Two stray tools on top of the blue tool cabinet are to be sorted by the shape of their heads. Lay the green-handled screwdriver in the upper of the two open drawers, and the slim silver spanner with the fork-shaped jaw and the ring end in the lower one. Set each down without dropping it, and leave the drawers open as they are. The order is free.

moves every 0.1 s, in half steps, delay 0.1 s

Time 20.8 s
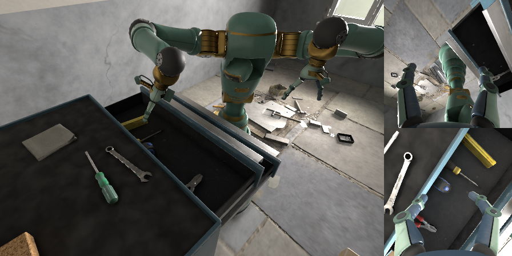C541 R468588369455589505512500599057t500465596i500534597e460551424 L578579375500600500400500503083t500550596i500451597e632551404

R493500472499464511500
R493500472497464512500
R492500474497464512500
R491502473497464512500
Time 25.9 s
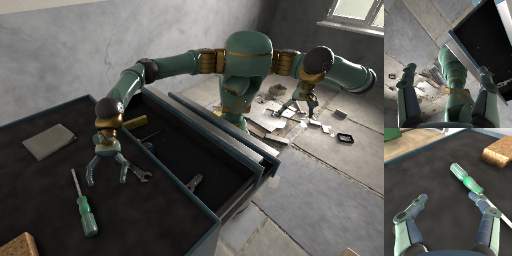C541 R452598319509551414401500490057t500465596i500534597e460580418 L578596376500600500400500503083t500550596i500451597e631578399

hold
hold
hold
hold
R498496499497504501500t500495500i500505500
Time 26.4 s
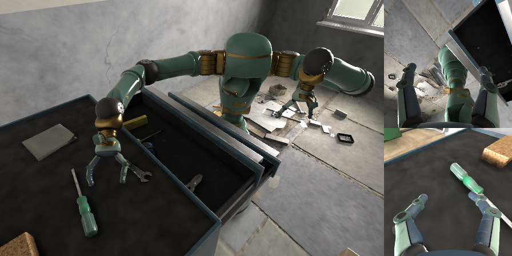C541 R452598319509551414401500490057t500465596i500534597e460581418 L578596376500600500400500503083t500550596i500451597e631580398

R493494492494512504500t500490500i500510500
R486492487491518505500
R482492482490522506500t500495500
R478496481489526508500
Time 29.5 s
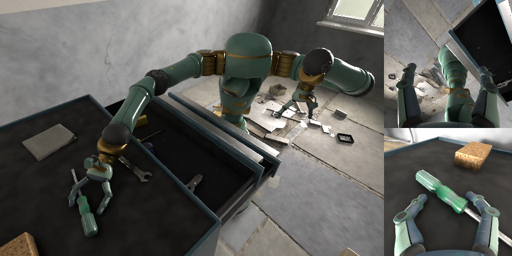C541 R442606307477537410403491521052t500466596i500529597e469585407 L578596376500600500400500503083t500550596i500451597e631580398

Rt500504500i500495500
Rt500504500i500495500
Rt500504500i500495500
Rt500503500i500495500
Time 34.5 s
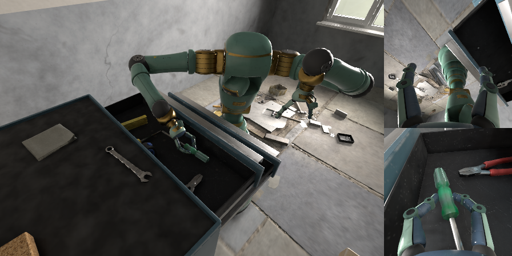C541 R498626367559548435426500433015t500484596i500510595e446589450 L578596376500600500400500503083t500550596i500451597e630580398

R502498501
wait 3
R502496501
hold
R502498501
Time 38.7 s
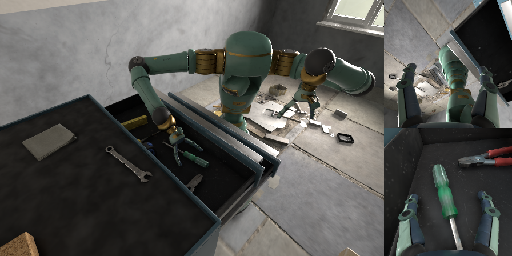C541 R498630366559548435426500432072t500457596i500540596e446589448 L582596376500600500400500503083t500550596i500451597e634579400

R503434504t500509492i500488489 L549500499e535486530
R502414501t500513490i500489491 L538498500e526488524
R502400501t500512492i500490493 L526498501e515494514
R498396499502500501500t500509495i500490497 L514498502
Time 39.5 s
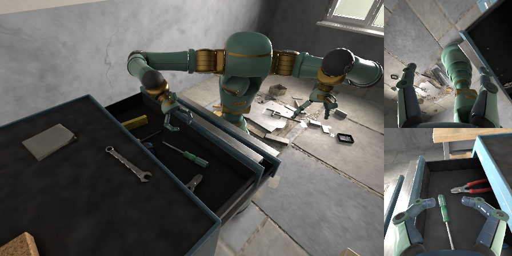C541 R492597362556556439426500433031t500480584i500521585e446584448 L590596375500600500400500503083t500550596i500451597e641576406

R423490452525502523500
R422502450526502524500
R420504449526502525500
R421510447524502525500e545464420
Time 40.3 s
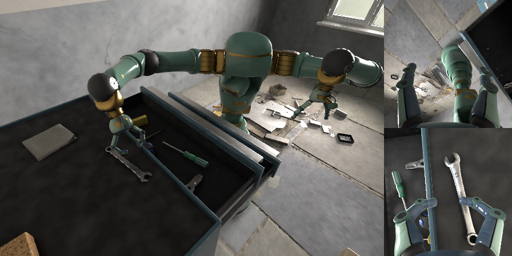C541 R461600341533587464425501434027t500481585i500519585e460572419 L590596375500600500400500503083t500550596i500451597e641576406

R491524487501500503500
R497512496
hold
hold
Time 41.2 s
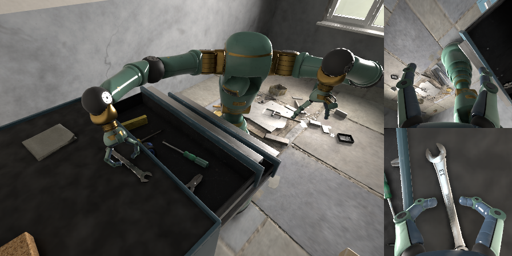C541 R457606337532587464425500434027t500481585i500519585e466576412 L590596375500600500400500503083t500550596i500451597e641576406

R501510503
R503506504
hold
R502500505
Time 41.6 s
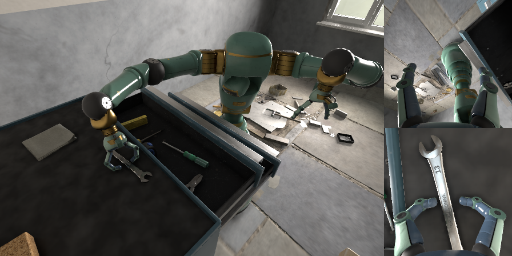C541 R457609337532587464425500434027t500481584i500519585e466577412 L590596375500600500400500503083t500550596i500451597e641576406

hold
Rt500499500
Rt500503500i500495500
R503498504
R503496504t500504500
R503496504498500499500t500503500i500495500
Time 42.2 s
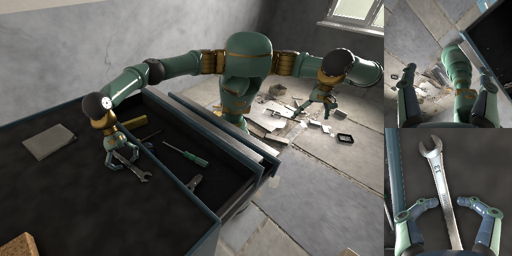C541 R457609337532588464425500434021t500483584i500515585e466577412 L590596375500600500400500503083t500550596i500451597e641576406

Rt500503500i500495500
Ri500495500
Rt500503500i500495500
Rt500504500i500495500
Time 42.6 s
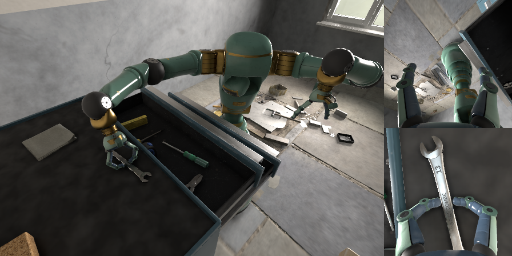C541 R457609337533587463425500434013t500486584i500510585e466577412 L590596375500600500400500503083t500550596i500451597e641576406

Rt500502500i500495500
Rt500501498i500497498
Rt500503497i500494496
Rt500506495i500491493
Rt500506496i500492494
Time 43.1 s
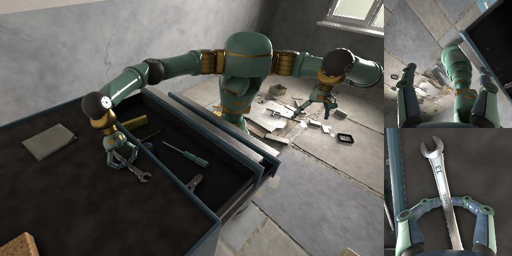C541 R457609337533587463425500434011t500487584i500508585e466577412 L590596375500600500400500503083t500550596i500451597e641576406

Rt500507496i500490494
Rt500507497
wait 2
R502500505
R504500506
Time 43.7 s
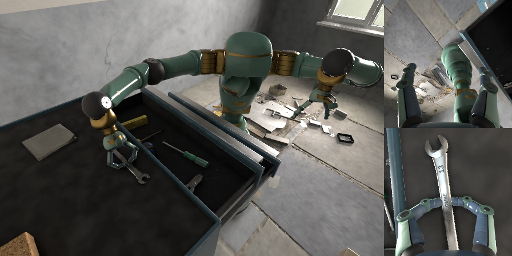C541 R457609337533587463425500434010t500488584i500508585e466577412 L590596375500600500400500503083t500550596i500451597e641576406

hold
hold
hold
R496500509505500504500
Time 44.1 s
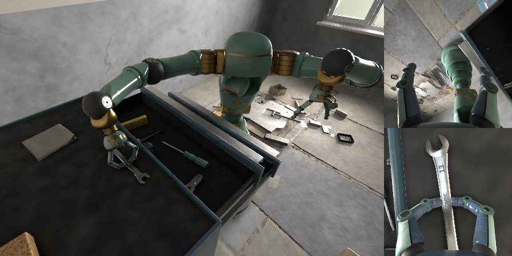C541 R457609337533587463425500434010t500488584i500508584e465577412 L590596375500600500400500503083t500550596i500451597e641576406

R490500517509500509500
R483498525515500514500
R478498532520500518500
R475498534521500521500
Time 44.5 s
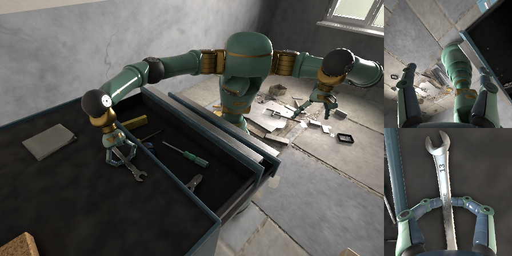C541 R454609340527591469425500434010t500488584i500508584e466576412 L590596375500600500400500503083t500550596i500451597e641576406

R472498535523500522500
R472498535523500522500
R475498534523500522500
R479498530520500518500
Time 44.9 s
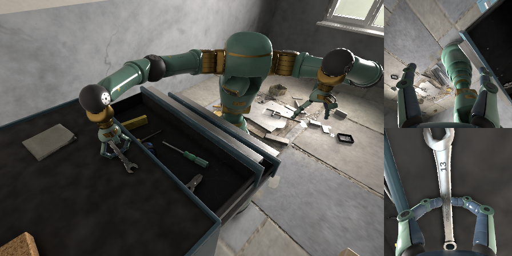C541 R448609347512598486425499433009t500488584i500508585e467574412 L590596375500600500400500503083t500550596i500451597e641576406

R483498525515502514500t500505497i500491495
R488498521511500510500t500503498i500494497
R495500515508500506500i500495498
R500500509
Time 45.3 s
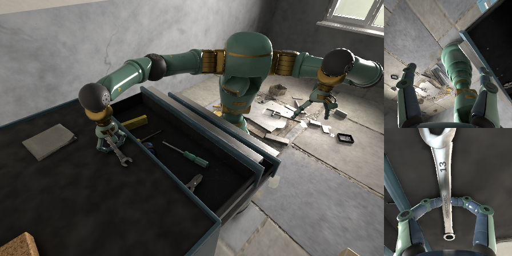C541 R443608352501600498425500434009t500488584i500508585e468573411 L590596375500600500400500503083t500550596i500451597e641576406

hold
Rt500504498i500494497
Ri500495497
Rt500503499i500496498
Rt500501499i500498499
R502498505499500502500t500499500i500501500
Rt500496500i500503500
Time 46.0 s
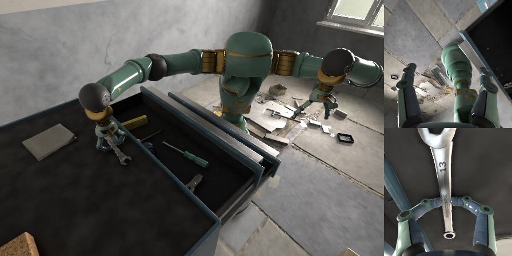C541 R443609353500600500425500434010t500488584i500508585e468573411 L590596375500600500400500503083t500550596i500451597e641576406

Rt500494500i500506500
Rt500493501i500511500
Rt500496500i500509500
hold
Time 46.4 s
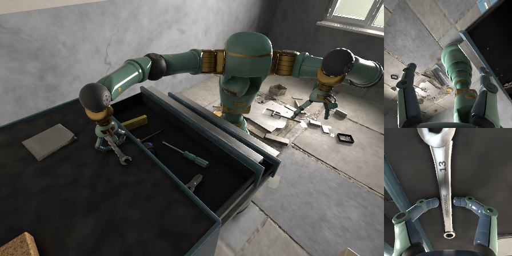C541 R443609353499600500425499434020t500482584i500513585e467573412 L590596375500600500400500503083t500550596i500451597e641576406

hold
hold
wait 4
R503496504
R503494504
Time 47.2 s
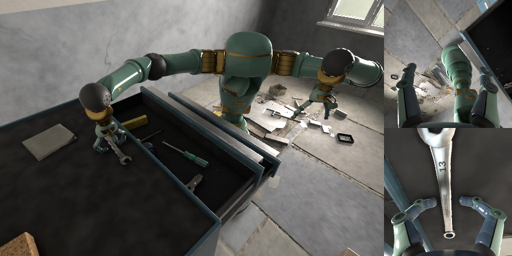C541 R443608353499600500425499434028t500480584i500519585e467573412 L590596375500600500400500503083t500550596i500451597e641576406

R502492505
R502492505
hold
hold
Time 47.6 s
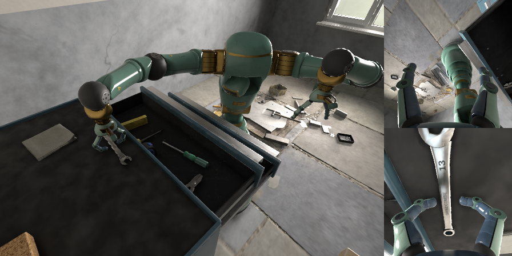C541 R443607353499600500425499434028t500480584i500519585e468572411 L590596375500600500400500503083t500550596i500451597e641576406

hold
R502506510501498498500
R499514515
R500510513
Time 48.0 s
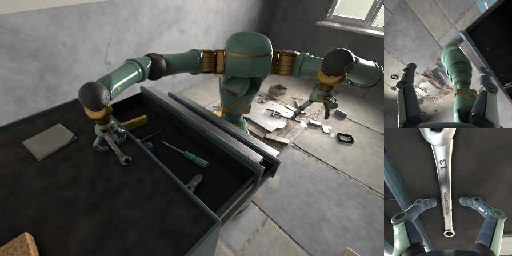C541 R443608354500600500426500433028t500480584i500519585e467572412 L590596375500600500400500503083t500550596i500451597e641576406

R501504507
hold
R503500504
Ri500500501
hold
Rt500506501i500495501
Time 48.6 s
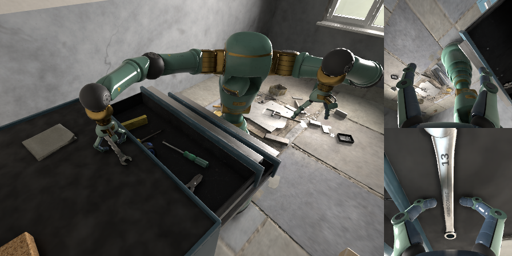C541 R442609354500600500426500433028t500480584i500519584e465573413 L590596375500600500400500503083t500550596i500451597e641576406

R503498504t500505501
Rt500504500
R502498505t500502500i500495500
Ri500495500
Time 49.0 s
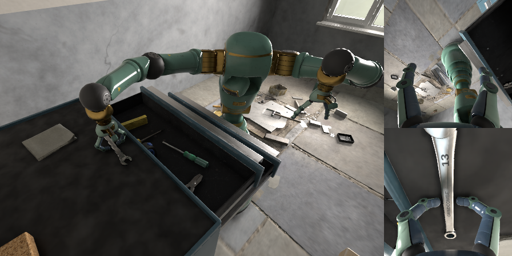C541 R442609354500600500426500433019t500485584i500515585e466573413 L590596375500600500400500503083t500550596i500451597e641576406

Rt500502500i500495500
R503498504t500503500i500495500
Rt500504500i500495500
Rt500504500i500499500
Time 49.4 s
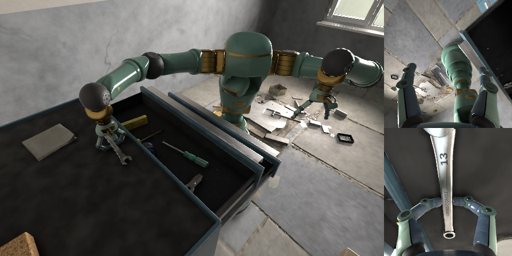C541 R442609355500600500426500433011t500488585i500510586e465573414 L590596375500600500400500503083t500550596i500451597e641576406

R503498504t500501499i500497498
Rt500503497i500493495
Rt500504496i500489493
Ri500490494
Rt500506497
Rt500504498i500493497
R503496504t500503499i500494498
R504486506
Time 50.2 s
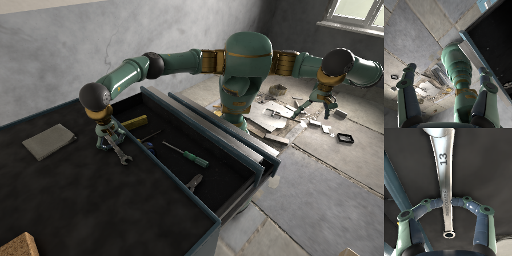C541 R442609354500600500426500433009t500489584i500508584e465573413 L590596375500600500400500503083t500550596i500451597e641576406

R505472509
R509454513t500505498i500493496
R512442517
R512450517
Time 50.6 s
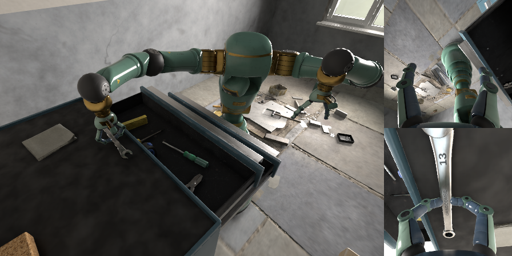C541 R443602356500600500426500433009t500488585i500508585e466570414 L590596375500600500400500503083t500550596i500451597e641576406

R509466513
R505484509
R504494506
Rt500506496i500493497
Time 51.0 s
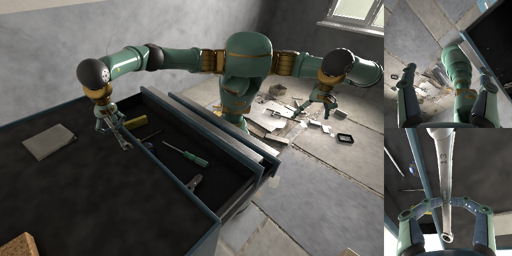C541 R444596358500600500426500433008t500488585i500507584e465567416 L590596375500600500400500503083t500550596i500451597e641576406

Rt500508495i500492496
R505498504
R519498507
R537500511497500501500
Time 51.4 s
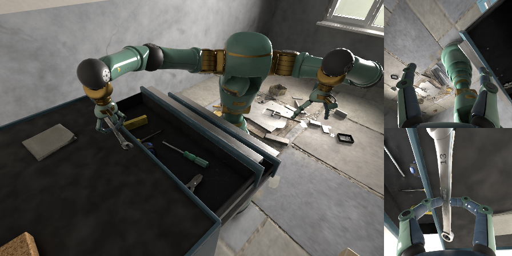C541 R445596358500600500426500433007t500488586i500507584e465567416 L590596375500600500400500503083t500550596i500451597e641576406

R559502519496500503500e477488534
R579502524496500503500t500508494i500491496
R594504527496500503500
R602504527496498503500
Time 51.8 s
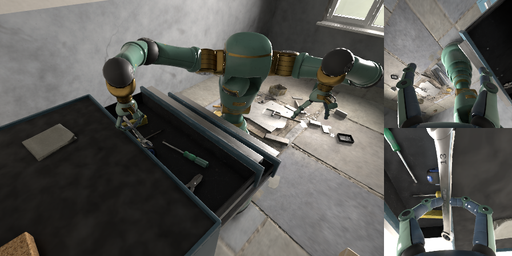C541 R459597361498600498426497433007t500488586i500507584e460565424 L590596375500600500400500503083t500550596i500451597e641577406

R604504528496498503500
R604504528496500505500
R602504527496500505500e515480492
R602504527496500503500e520476485
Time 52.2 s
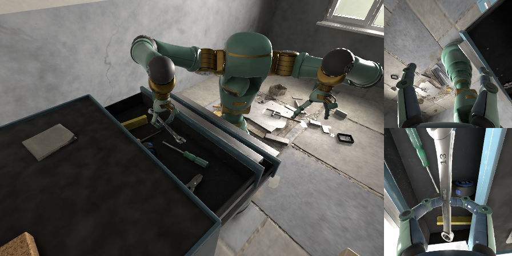C541 R482598366495600495426493433007t500488586i500506584e459564427 L590596375500600500400500503083t500550596i500451597e640577406

R602504527496500503500e526478477
R602504527496498503500t500508493i500492497e533476472
R602504527496498503500e541474469
R602504529496500505500e549472466
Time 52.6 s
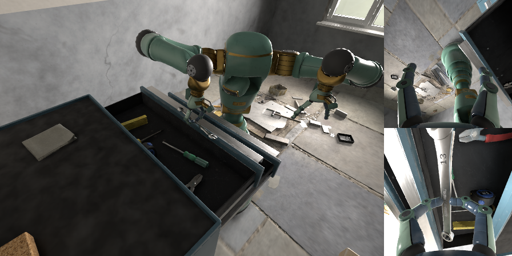C541 R504600371492599492427489432007t500489586i500507585e464558423 L590596375500600500400500503083t500550596i500451597e641576406

R602504529496500505500e557472465
R602504527496498503500e564472464
R601506526496498503500e571474463
R598512527496500503500e577478464
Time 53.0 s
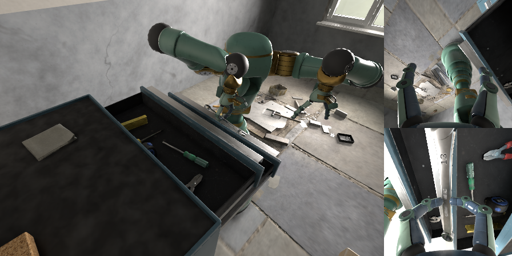C541 R526601377489599489428484432007t500489585i500507585e476552416 L591596375500600500400500503083t500550596i500451597e640577406

R590532525496500503500
R576554523496500503500
R548576516
R521592508
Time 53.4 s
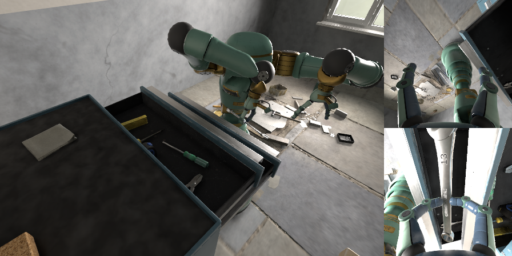C541 R545610381486598487429481433007t500489585i500507585e492549408 L591596375500600500400500503083t500550596i500451597e641577406

R502594501e519538469
R495588497
R487582494
R485578490
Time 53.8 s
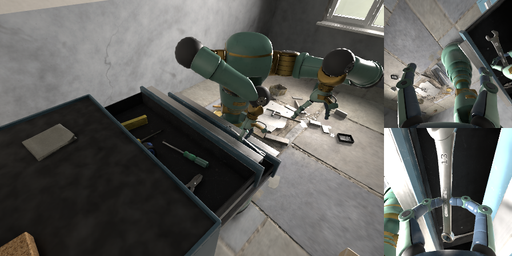C541 R545631381486598487429481433007t500489585i500507585e497557401 L591596375500600500400500503083t500550596i500451597e641577406

R484578488
R485574490
R489564495
R495552497e498550486
